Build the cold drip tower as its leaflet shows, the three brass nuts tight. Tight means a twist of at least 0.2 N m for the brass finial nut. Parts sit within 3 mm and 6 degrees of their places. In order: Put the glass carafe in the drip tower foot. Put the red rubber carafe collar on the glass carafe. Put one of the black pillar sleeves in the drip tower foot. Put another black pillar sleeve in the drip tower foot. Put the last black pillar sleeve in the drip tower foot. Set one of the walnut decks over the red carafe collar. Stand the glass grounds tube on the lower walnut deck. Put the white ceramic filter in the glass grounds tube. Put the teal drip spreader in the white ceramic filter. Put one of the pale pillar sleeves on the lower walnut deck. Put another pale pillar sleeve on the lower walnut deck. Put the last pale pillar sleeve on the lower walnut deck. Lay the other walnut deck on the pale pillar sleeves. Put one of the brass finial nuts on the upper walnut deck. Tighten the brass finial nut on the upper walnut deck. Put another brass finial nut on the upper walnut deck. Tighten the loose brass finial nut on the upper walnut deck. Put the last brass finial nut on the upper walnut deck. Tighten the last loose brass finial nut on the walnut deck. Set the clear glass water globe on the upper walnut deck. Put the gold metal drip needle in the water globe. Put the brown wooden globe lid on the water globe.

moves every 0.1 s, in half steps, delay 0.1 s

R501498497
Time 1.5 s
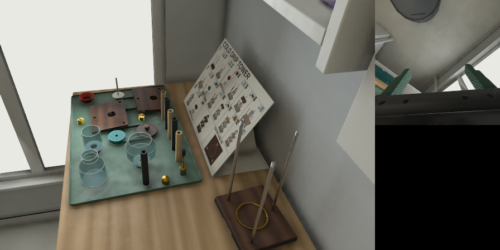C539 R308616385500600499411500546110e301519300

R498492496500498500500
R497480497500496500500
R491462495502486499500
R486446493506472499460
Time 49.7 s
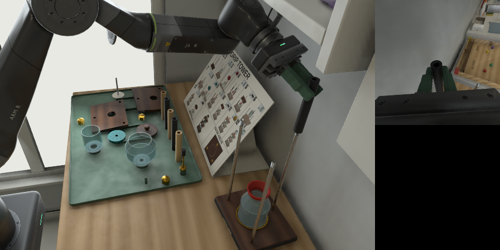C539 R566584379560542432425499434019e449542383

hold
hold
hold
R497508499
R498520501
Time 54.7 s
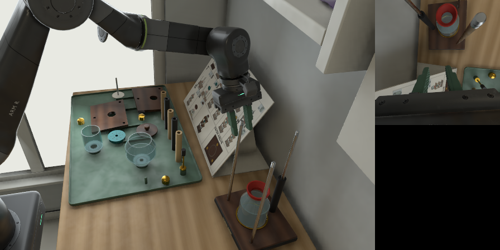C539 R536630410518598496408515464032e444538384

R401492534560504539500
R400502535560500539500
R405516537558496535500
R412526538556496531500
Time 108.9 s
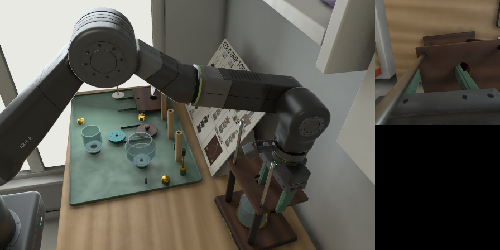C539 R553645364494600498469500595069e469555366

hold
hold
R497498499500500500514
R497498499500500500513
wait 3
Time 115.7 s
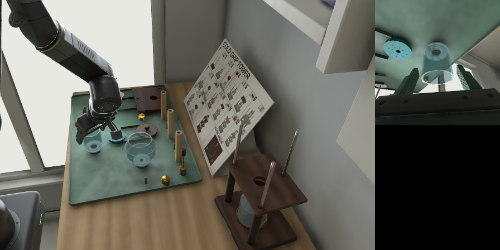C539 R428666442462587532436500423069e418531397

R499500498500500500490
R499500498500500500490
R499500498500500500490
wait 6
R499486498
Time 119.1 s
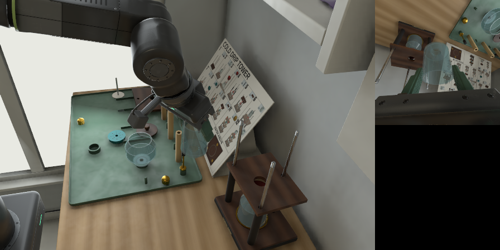C539 R513607376533590530433500574058e407517355

R620532482504544494500
R612544499504536494500
R597552510502526495500
R573554515500516496500
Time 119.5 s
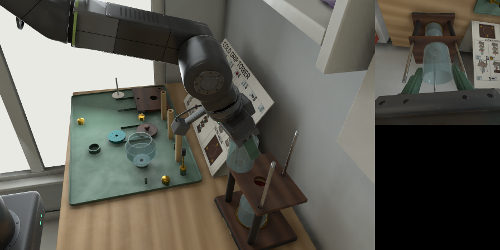C539 R538613372544588519460500592058e427523359

R551552514500508496500
R528540513
R513526509
R504512505
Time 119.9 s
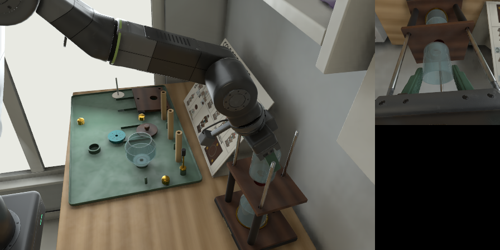C539 R550624375547587516467500594058e440530363

hold
hold
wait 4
R496498500
hold
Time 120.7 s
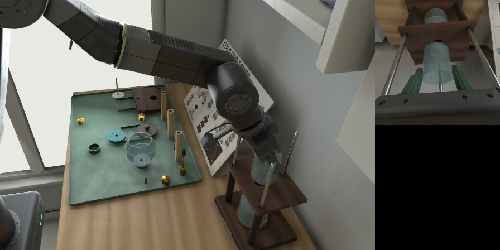C539 R551625375547587516467501594058e441531363

hold
hold
R497502503
R498508505502502499500
R497506503
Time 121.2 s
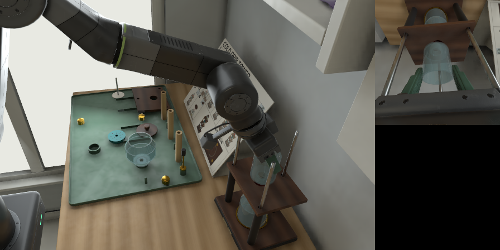C539 R551625375547587516467501594058e441530363

R496500502500500500500
hold
hold
hold
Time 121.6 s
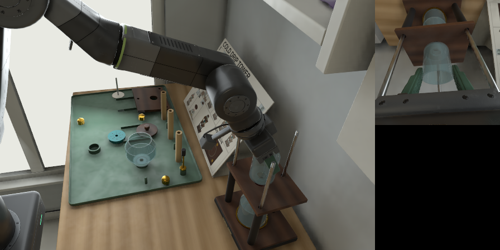C539 R551626376547587516468500595058e441531364

R500500500
hold
R498502501
R497502499
R497504499
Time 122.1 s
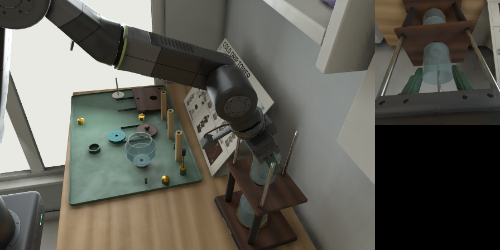C539 R551627376547587516468500595058e441531364

R497504499
R497504499
R498502501
R498504501
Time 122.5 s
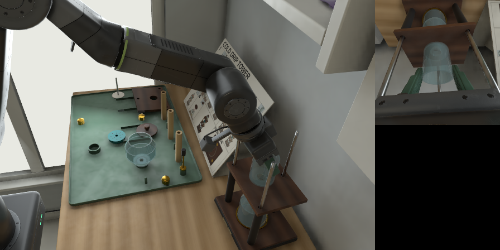C539 R551628376547587516468500595058e442531364

R498508501
R497510499
R497508499
R497506497
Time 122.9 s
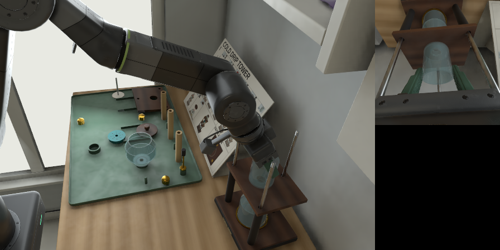C539 R551630376547587516468500595058e443532364

R497506499
R499504498
hold
hold
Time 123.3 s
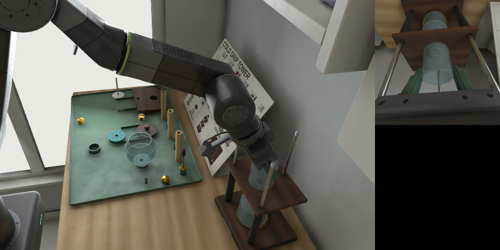C539 R551631376547587516468500595058e443532364

hold
R497498499
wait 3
R498498501500500500515
R498498501500500500513
hold
hold
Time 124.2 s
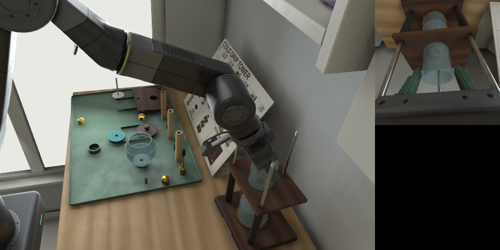C539 R551631376547587516468500595073e443532364

hold
hold
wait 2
R487496495
R469492490
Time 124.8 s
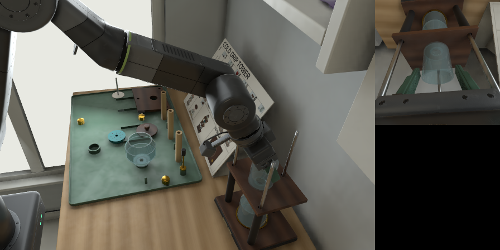C539 R551631376547587516468500595071e443532364

R444484484500496500500
R424478484498492501500
R410476495497488503500
R400478513497482503500
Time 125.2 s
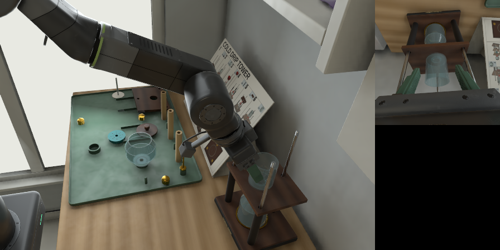C539 R538628373546587517464501593071e434527362

R396482537495474504500
R395488559496466506500
R398494576496460506500
R401500585496456506500
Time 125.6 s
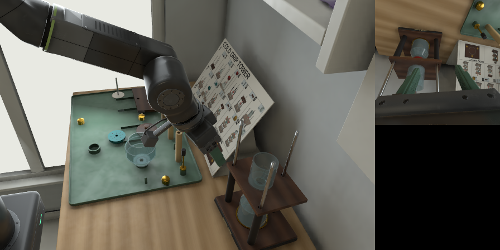C539 R516625382539589524445502584071e418520360

R409506593498452505500
R415510598500450504500
R423510606502450504500
R430510611503450503500
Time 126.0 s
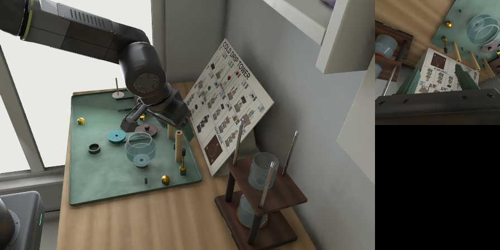C539 R495626406525590535417501556071e408518363

R436510615505452502500
R438510614507452501460
R438512614508454503460
R441512615510458502460
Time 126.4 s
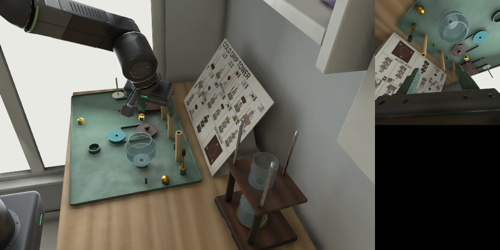C539 R483628427512589544404499528070e409519368

R443514619511460499467
R441514620511462499500
R440514618512466501500
R439514616513470500500
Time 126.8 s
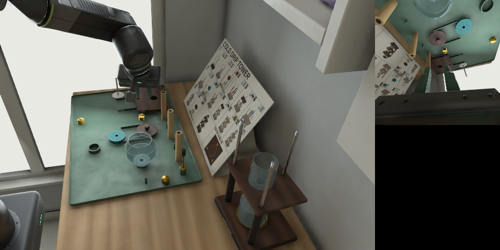C539 R470632452498586551400498500026e412522378

R438516614513472500500
R435518612512472501500
R433524608512476501500
R433530604512480501500
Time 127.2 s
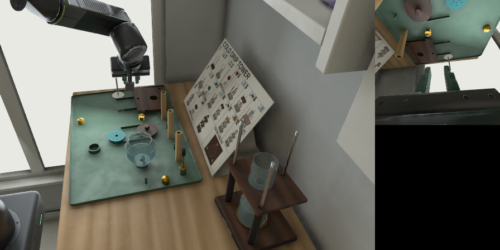C539 R455636479486581557403499477026e414528394

R438540604512482501500
R445548605509486500500
R452554601506492499500
R458554594504494500500
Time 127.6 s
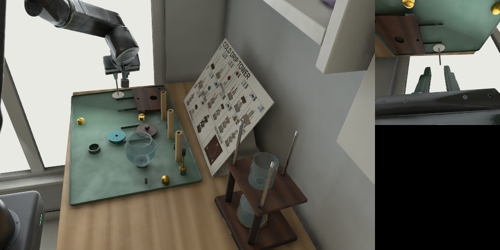C539 R444645499480578559405500468026e415534405

R468548579
R476538562
R484526541
R490516522
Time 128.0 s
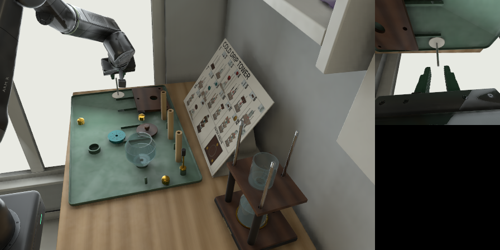C539 R438655515478577560406500466026e414544419

R495506509
hold
hold
R499498498
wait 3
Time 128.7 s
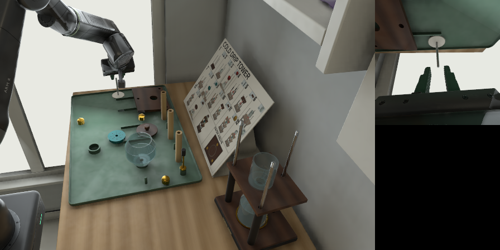C539 R437656517479577560406500466026e414547422

R500498496
hold
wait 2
R496506506
R491516515
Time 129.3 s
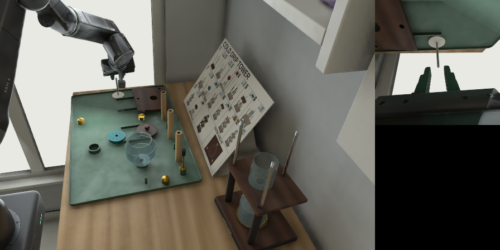C539 R437656517479577560406500466026e414547422

R485534525
R481542531
R486536526
R492522517
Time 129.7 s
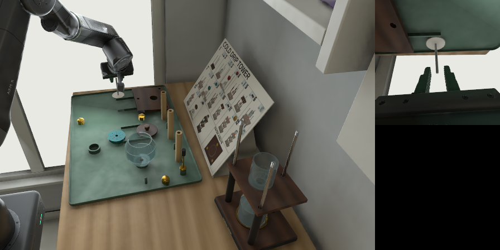C539 R435663522478577560406500466026e414552427

R496510506
hold
hold
R499496498501500502474
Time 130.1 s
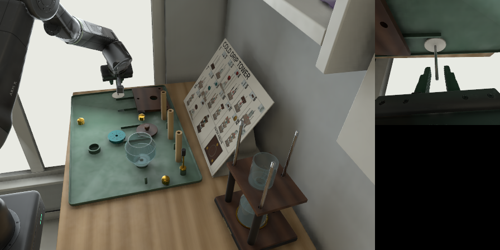C539 R434666525479577560406500466026e414555430

hold
hold
hold
hold
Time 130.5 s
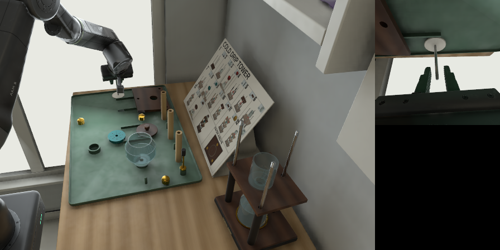C539 R434666525478577560406500466016e414555430

hold
hold
hold
R500482496
R500464496
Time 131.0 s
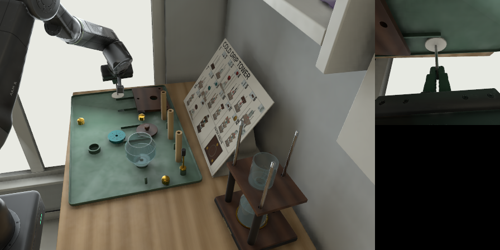C539 R434666525478577560406500466005e414555430

R499436494
R502418490499502498500
R516406473499504498500
R532408454499506498500
